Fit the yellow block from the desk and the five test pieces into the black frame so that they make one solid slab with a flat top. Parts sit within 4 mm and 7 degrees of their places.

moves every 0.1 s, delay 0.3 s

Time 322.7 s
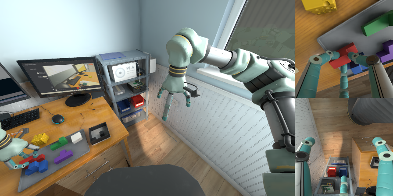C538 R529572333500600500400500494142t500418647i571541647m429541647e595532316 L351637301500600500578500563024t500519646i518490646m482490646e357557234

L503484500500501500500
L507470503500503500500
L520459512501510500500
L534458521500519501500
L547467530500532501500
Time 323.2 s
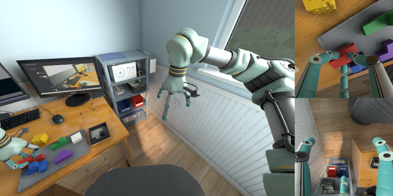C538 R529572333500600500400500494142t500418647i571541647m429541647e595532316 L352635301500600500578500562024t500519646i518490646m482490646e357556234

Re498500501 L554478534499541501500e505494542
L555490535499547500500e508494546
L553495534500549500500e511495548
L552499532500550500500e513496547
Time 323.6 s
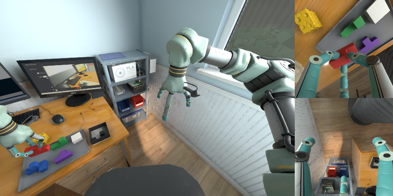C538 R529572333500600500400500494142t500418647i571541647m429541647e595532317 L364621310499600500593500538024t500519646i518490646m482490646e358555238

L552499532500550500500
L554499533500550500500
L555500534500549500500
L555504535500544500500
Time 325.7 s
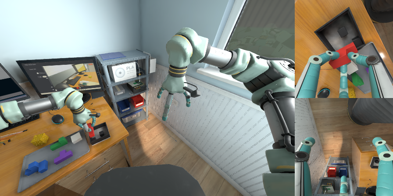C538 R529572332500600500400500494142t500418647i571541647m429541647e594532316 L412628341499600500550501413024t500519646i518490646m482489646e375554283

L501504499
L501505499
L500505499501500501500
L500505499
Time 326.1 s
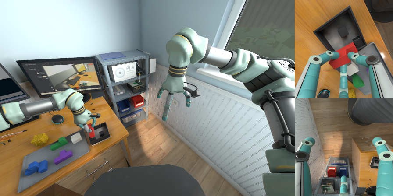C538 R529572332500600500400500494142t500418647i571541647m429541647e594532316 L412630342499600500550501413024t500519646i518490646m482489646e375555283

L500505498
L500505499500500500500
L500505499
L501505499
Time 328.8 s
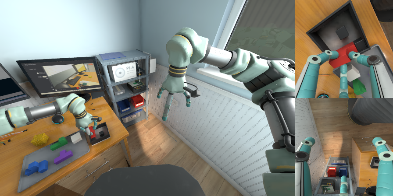C538 R529572332500600500400500494142t500418647i571541647m429541647e594532316 L412636341498600501550502413030t500522646i521488646m480488646e376558284

L496477495500497500500t500504500i503498500m498499500
L482474483500487500500
L468480469500475500500
L458488460500464499500t500501500m499500500
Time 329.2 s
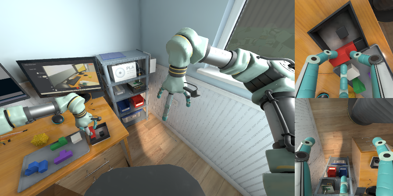C538 R529572332500600500400500494142t500418647i571541647m429541647e594532316 L412635341498600501550502413035t500525647i522487646m478487646e375558283

L457494458500458499500
L458497459500455499500
L461498461499454500500
L462497464500453500500
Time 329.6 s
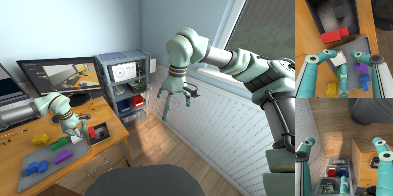C538 R529572332500600500400500494142t500418647i571541647m429541647e594532316 L400627330499600501576501435038t500527647i524486646m477487646e368555272

L463496464500453500500
L461497462500453500500
L459497460500454500500
L459499460500458500500
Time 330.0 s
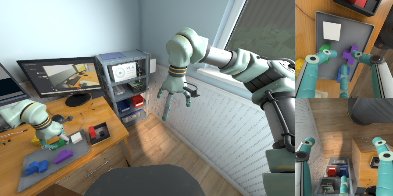C538 R529572332500600500400500494142t500418647i571541647m429541647e595532316 L387627318499600500598501482039t500527647i524486646m476487646e361556254

L461500462500465500500
L470504471500475500500
L480506480500485500500
L491505490
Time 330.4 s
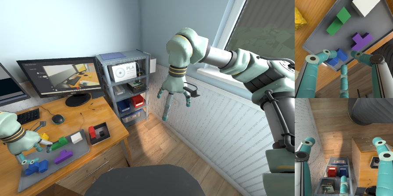C538 R529572332500600500400500494142t500418647i571541647m429541647e595532316 L369627302500600500589500546039t500527647i524486646m476487646e357555236

hold
hold
L501498499
hold
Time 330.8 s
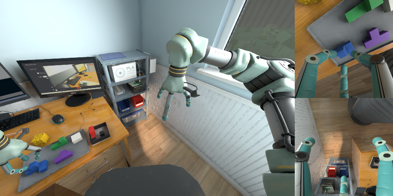C538 R529572333500600500400500494142t500418647i571541647m429541647e595532317 L362629295500600500579500561039t500527647i524486646m476487646e357555227

L501500499
L500508499
L500517498
L500521498
L501518499
L501511499
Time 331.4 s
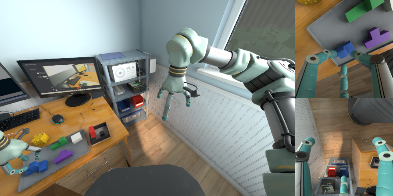C538 R529572333500600500400500494142t500418647i571541647m429541647e595532317 L362630295500600500579500561039t500527647i524486646m476487646e357555227

hold
hold
hold
Lt500496500i497502500m503502500
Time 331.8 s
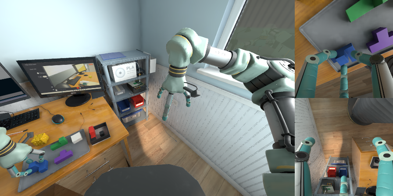C538 R529572333500600500400500494142t500418647i571541647m429541647e595532316 L362637295500600500579500561039t500527647i524486646m476487646e357556228

Lt500488500i490506500m510506500
Lt500488500i490506500
Lt500498499i498501499m502501499
Lt500499498i495502497m505502497
Lt500496496i490505494m510504494
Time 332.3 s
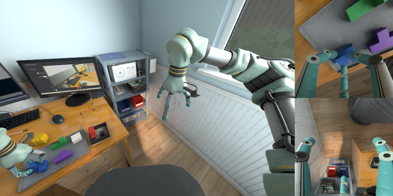C538 R529572333500600500400500494142t500418647i571541647m429541647e595532317 L362638295500600500579500561036t500525647i523487646m478487646e357556228

Lt500493497i488506494m512506494
hold
hold
L504485501500498500500m511504495
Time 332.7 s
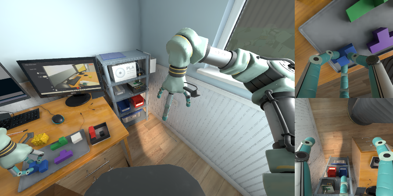C538 R529572333500600500400500494142t500418647i571541647m429541647e595532316 L362638295500600500579500561023t500517645i519491646m482491646e357556228

L509471504500494500500
L521459512501482500500
L533458519500470500500
L541464524500459500500
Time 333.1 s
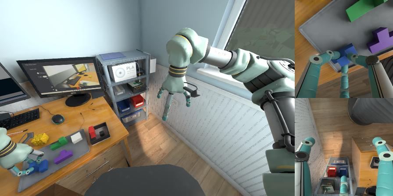C538 R529572333500600500400500494142t500418647i571541647m429541647e595532316 L362637295500600500579500561021t500516645i518491645m482492645e357556228

L542472524500453500500i489504495
Re498500501 L539480523500450499500e503497535
L537485521500450499500
L535487520500450499500
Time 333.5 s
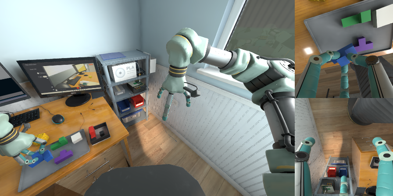C538 R529572333500600500400500494142t500418647i571541647m429541647e595532317 L372622302500600500554500584021t500516645i518491645m482492645e357555233

L534489518500450500500
L533489518500449500500
L532489519500449499500
L532489519500449499500m512503495
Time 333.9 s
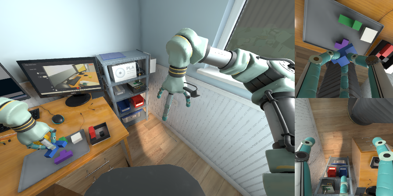C538 R529573333500600500400500494142t500418647i571541647m429541647e595532316 L384617309500600500502500600021t500516645i518491645m482492645e359554244

L532490519500449499500e511499535
L533490518500450500500e514499535
L534489519501450500500i488503495
L536488520501449500500
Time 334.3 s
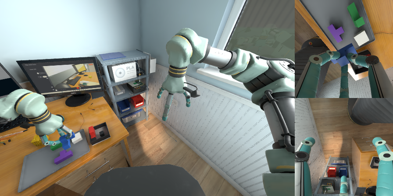C538 R529573332500600500400500494142t500418647i571541647m429541647e595532316 L398613317501600501434500575021t500516645i518491645m482492645e361555256

L537490521500449500500
L541497524500450500500
L543507525500452500500
L538526522501461500500
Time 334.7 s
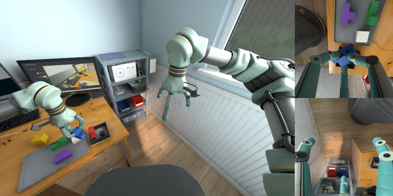C538 R529572332500600500400500494142t500418647i571541647m429541647e594532316 L410610325500600502402500520021t500516645i518491645m482491645e366555269

L529541516501473500500
L517544509501485500500
L508535503
L503520500
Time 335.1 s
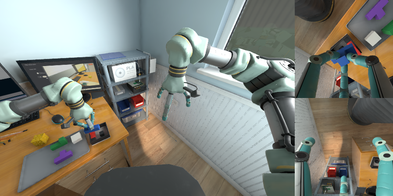C538 R529572332500600500400500494142t500418647i571541647m429541647e594532316 L424612334499600501408499461021t500516645i518491645m482491645e376560284

hold
hold
L500498499500500500500
hold
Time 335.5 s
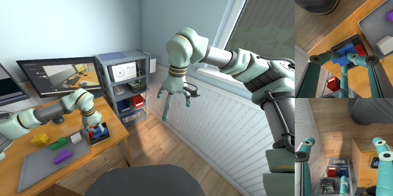C538 R529572332500600500400500494142t500418647i571541647m429541647e594532316 L429626336499600501414499449021t500516645i518491645m482491645e380570286

L500499499
L500501498
L500503498500501501500
L501505498
L501505499
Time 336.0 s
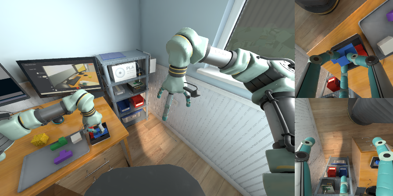C538 R529572332500600500400500494142t500418647i571541647m429541647e594532316 L429627337499600501414500449021t500516645i518491645m482491645e379570286

L501504499
L501503499
L502503499
L501504499
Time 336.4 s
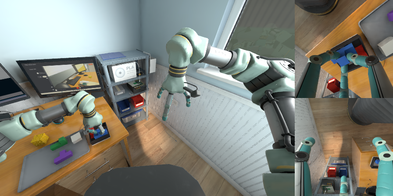C538 R529572332500600500400500494142t500418647i571541647m429541647e594532316 L429629336498600501414499450021t500516645i518491645m482491645e380571286

L501504499i488503495
L501505498
L501505498
L501505499
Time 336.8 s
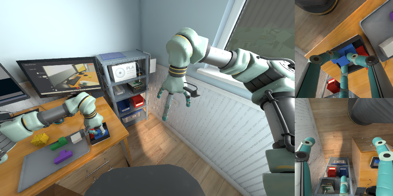C538 R529572332500600500400500494142t500418647i571541647m429541647e594532316 L429631336498600501414499450021t500516645i518491645m482491645e380572286

L500505499
L500505499
L501505498m512503495
L501505499
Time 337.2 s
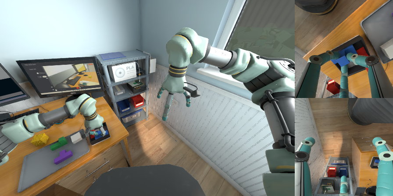C538 R529572332500600500400500494142t500418647i571541647m429541647e594532316 L429633336498600501414499450021t500516645i518491645m482491645e380573286

L501505499
L501504499
hold
hold
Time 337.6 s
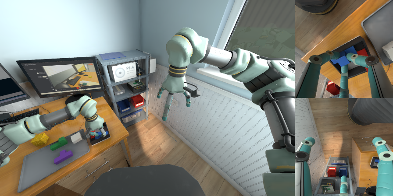C538 R529572332500600500400500494142t500418647i571541647m429541647e594532316 L429636336498600501414499450021t500516645i518491645m482491645e380575286

hold
Lt500498499i493502498m507502498
Lt500499500i499500500m501500500
Lt500501500i501499500m499499500
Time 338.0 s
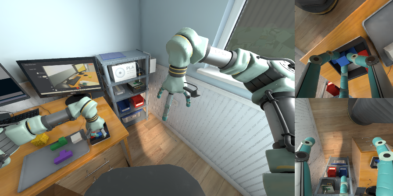C538 R529572332500600500400500494142t500418647i571541647m429541647e594532316 L429637336498600501414499450021t500516645i518491645m482491645e380575286

Lt500503500i502499500m498499500
L500498499t500503500i502499500
Lt500503500m499499500
Li500500499m499499499
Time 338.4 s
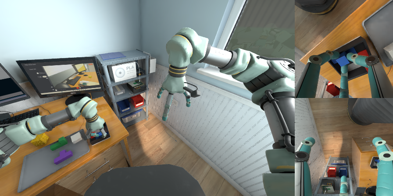C538 R529572332500600500400500494142t500418647i571541647m429541647e594532316 L429637336498600501414499450024t500517645i519490646m480490646e380575286

L500496499t500504500i502499499m498498499
L497488498500501500500t500505501i502498500m497497500
L491478498500505500500t500506501i503498501
L473475496500515500500t500504501i502498501
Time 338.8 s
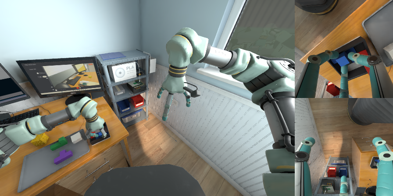C538 R529572332500600500400500494142t500418647i571541647m429541647e594532316 L429637336498600501414499450028t500520645i520489646m479490646e380575286

L456479493499527500500t500503501m499499501
L445486491499537500500
L444492492499543500500
L447495492500546500500
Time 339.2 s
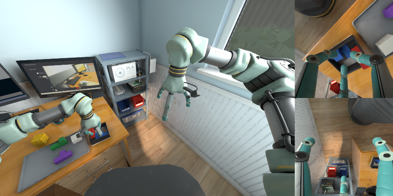C538 R529572332500600500400500494142t500418647i571541647m429541647e594532316 L425631336498600501410499456036t500526646i523487646m476487646e378571284

L449496492499547500500
L449495492499547500500
L448496492499546500500
L447497492500543500500
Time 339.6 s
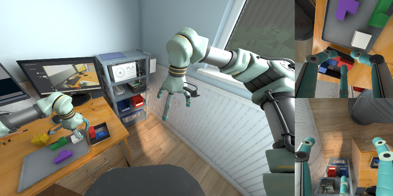C538 R529572332500600500400500494142t500418647i571541647m429541647e595532316 L405628333499600501400499506038t500527646i523487646m476486647e369564272

L449500492500537500500
L460503494500526500500
L473505496500516501500
L487504498500508501500
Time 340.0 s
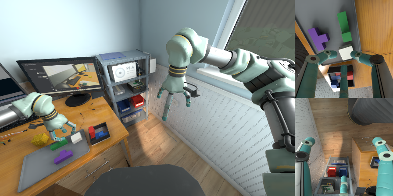C538 R529572332500600500400500494142t500418647i571541647m429541647e595532316 L385627330500600500420500561038t500527646i523487646m476486647e364560263

hold
hold
hold
L502508498
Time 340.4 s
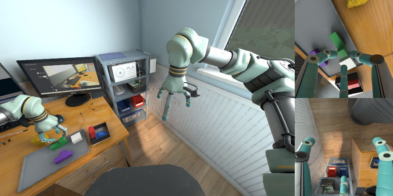C538 R529572332500600500400500494142t500418647i571541647m429541647e595532316 L373629329500600500439500579038t500527646i523487646m476486647e363559260

L502517498
L502521498
L501518499
L501510499
hold
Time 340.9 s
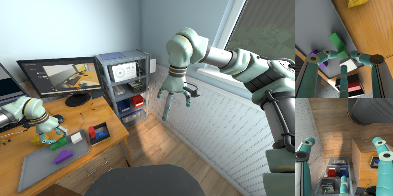C538 R529572332500600500400500494142t500418647i571541647m429541647e595532316 L373632329500600500439500579038t500527646i523487646m476486647e363561260

hold
hold
Lt500492500i494504500m507504500
Lt500489500i490505500m511506500
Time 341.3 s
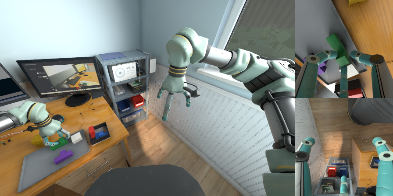C538 R529572332500600500400500494142t500418647i571541647m429541647e595532316 L373637328500600500439500579038t500527646i523487646m476486647e363563260

Lt500489500i490505500
Lt500498499i497502499m504502498
L501499499t500498497i493503495m507503495
Lt500495496i488506493m512506493
Li489505494m512505494
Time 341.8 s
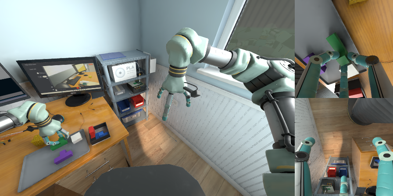C538 R529572332500600500400500494142t500418647i571541647m429541647e595532316 L373637328500600500439500579024t500517647i518490647m481490648e363563260

Lm511504495
Lt500496498
hold
hold
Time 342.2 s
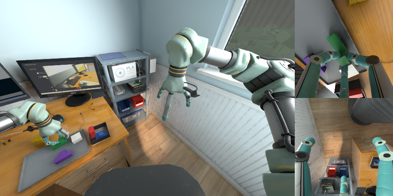C538 R529572332500600500400500494142t500418647i571541647m429541647e595532316 L373637328500600500439500579022t500517645i518491646m482492646e363563260

L502484500
L506470502500497500500
L521459510500488500500
L538459518500477500500i489503495
L552467526499465500500
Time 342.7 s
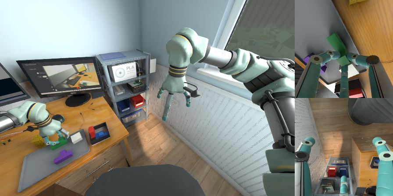C538 R529572332500600500400500494142t500418647i571541647m429541647e595532316 L373637328500600500439500579022t500517645i518492645m482492646e363562260

L556477529499455499500e521496544
L557485529499450499500e524500544
L555488528500448499500m511503495
L556489527500448499500
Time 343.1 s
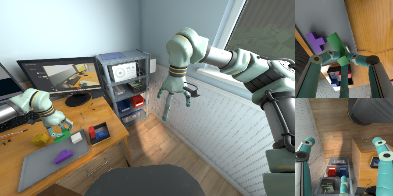C538 R529572332500600500400500494142t500418647i571541647m429541647e595532316 L382624333500600500425500566022t500517645i518492645m482492646e366559267

L556493528500449499500
L556503528500455499500
L552516526501463499500
L537524517501476499500
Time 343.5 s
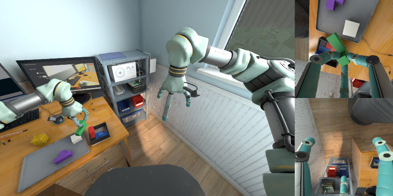C538 R529572332500600500400500494142t500418647i571541647m429541647e594532316 L405618345501600500400501500022t500517644i518491645m482492646e374559281

L519525508501488500500
L506517502
hold
hold
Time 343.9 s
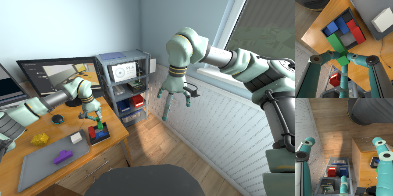C538 R529572332500600500400500494142t500418647i571541647m429541647e594531316 L423622355502600501412502453022t500517644i518491645m482492646e386566294

L500498499
hold
hold
L500500499
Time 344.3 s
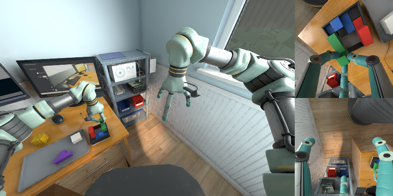C538 R529572332500600500400500494142t500418647i571541647m429541647e594532316 L425627356502600501413502450022t500517644i518491645m482492646e387569295

L500502499499500499500m512503495
L500504499
L501504499
L501504499
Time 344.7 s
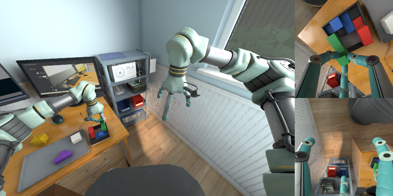C538 R529572332500600500400500494142t500418647i571541647m429541647e594532316 L425627356502600501413503450022t500517644i518491645m482492646e387569295

L501503499
L501503500
L501504500
L501504499
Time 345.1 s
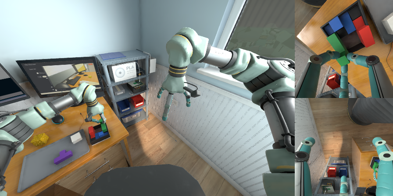C538 R529572332500600500400500494142t500418647i571541647m429541647e594532316 L425629356503600500413503450022t500517644i518491645m482491646e388570295

L501505499
L501505499
L500505499
L500505499
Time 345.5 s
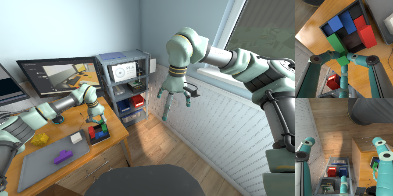C538 R529572332500600500400500494142t500418647i571541647m429541647e594532316 L425631356503600500413503450022t500517644i518491645m482491646e388571295

L501505499
L501505499
L501505499
L501505499i489503495
